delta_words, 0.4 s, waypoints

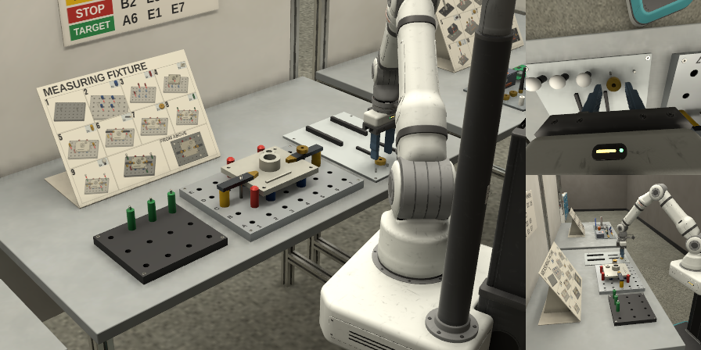R 304 904 1774, 0 100 0, -75 0 -66, 42. Camera 949, 0 48 88, 100 0 0

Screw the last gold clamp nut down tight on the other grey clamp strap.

R left 1 down 22 near 1 tipaway 0
